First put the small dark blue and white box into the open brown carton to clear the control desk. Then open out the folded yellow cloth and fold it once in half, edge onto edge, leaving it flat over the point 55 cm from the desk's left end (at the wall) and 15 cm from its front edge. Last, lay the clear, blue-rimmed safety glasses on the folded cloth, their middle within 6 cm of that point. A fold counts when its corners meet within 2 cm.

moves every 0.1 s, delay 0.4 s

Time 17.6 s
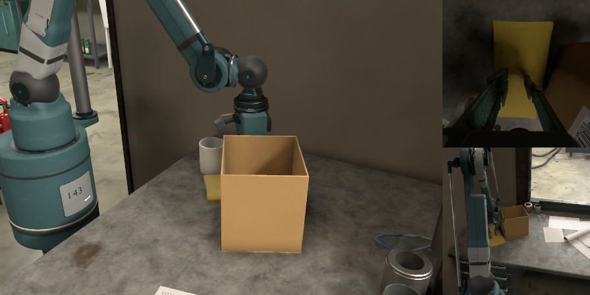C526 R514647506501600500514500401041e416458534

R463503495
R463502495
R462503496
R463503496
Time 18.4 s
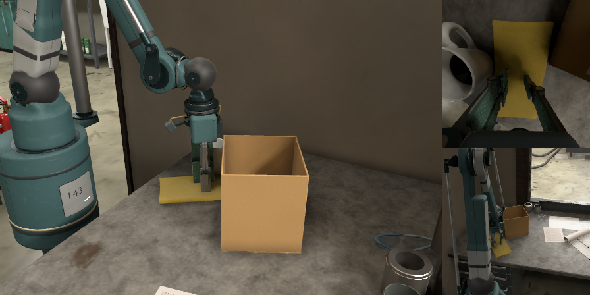C526 R482647502502600501514500401041e397451535

R464503491
R471503482499504502500
R478502472499508502500
R486503465499510502500
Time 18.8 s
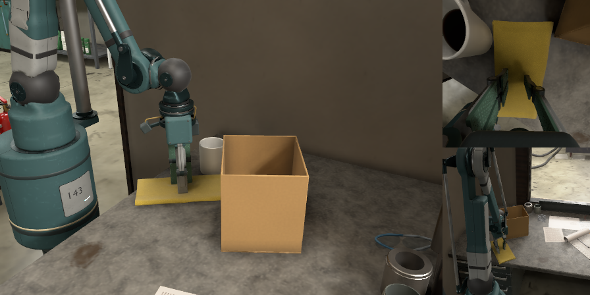C526 R466647500502600501514501401041e388449536

R491502462499511502500
R494503461498511502500
R493503461498512502500
R492502460498514502500
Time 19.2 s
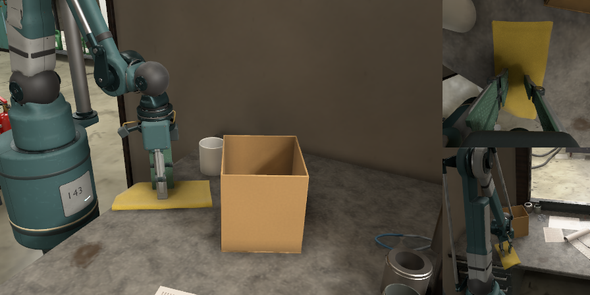C526 R454647491502600501507501400041e381448536

R491502458498515501500
R489503458498516501500
R488503458497516501500
R488502458497516502500
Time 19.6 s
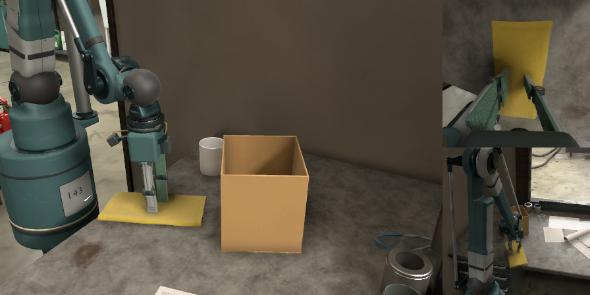C526 R451647475501600502489502401041e383449529

R488502459498516502500
R490503465498514501500
R492503473498511501500
R496502485
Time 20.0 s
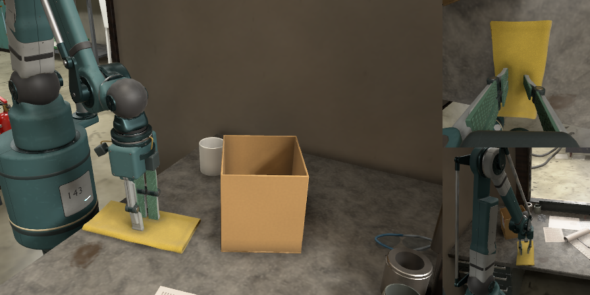C526 R446647457501600502465502406041e384450522

R498502494498502501500
hold
hold
hold
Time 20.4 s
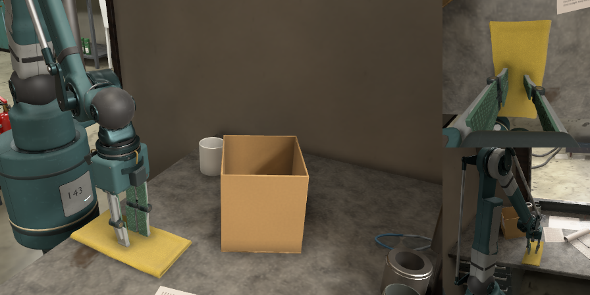C526 R442647443501600502449502414041e384452515

R500491500
R499479501
R496470507499497500500
R494466512499494500500
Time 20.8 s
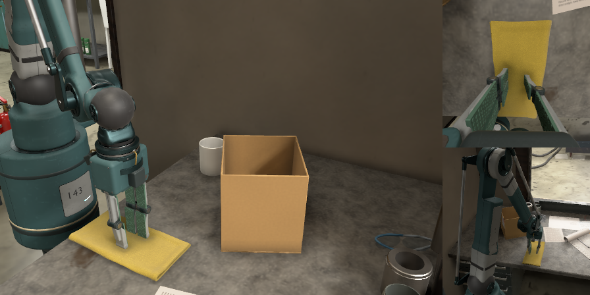C526 R442647443501600501448501415041e384452515

R491473515499489500500
R491485514500484500500
R491491516500482500500
R490492519500481500500
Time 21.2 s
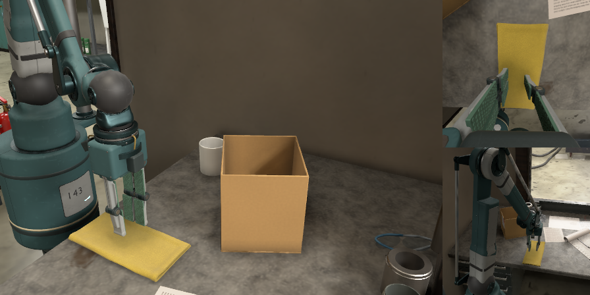C526 R441636445500600500451500413041e378449523

R489493521500481500500
R489494520500482500500
R489494520501482500500
R489494520501482500500
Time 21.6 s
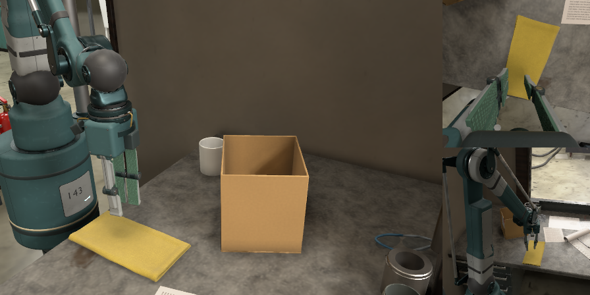C526 R437630452500600500473500404041e369446535

R489495520501483500500
R490496519500484500500
R492497514500488500500
R494497510501492500500
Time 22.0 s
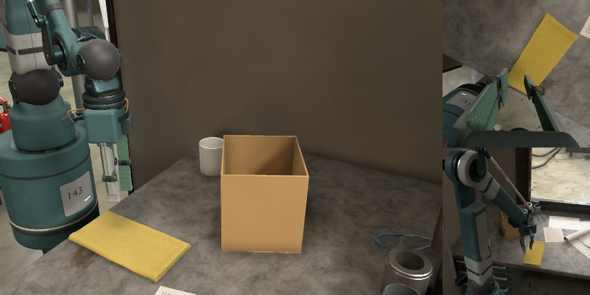C526 R433626461500600500502500400041e361445545

R498499504501496500500
R500500502
hold
hold
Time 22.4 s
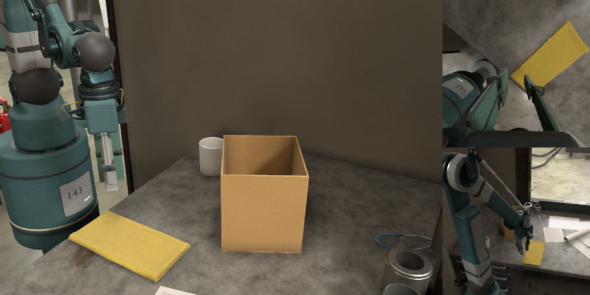C526 R429625468500600499523499403041e354445554

R496511499
R491522499
R490530499500501500500
R489532499
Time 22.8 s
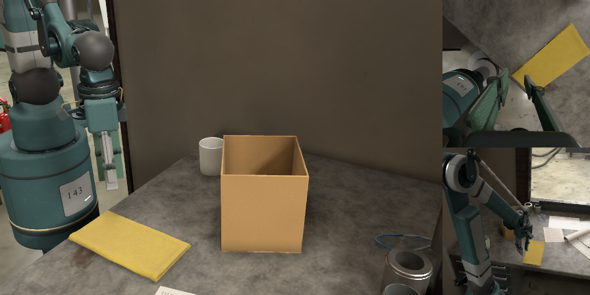C526 R428624469500600500525500403041e353445555

R493528499500501501500
R496521500
R499518500
R500516500
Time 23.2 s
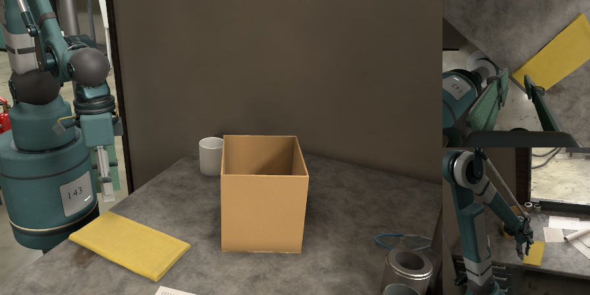C526 R425635469501600500524499403041e359445548

R500510500
hold
hold
R500500500501500501460
